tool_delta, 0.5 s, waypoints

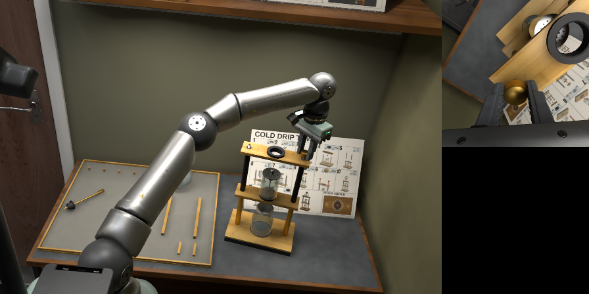R 316 746 1028, -1 100 0, -63 0 78, 27. Base. Camera 1910, 5 59 81, 100 -8 0

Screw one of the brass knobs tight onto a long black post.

R499500501500499500515 B500500500
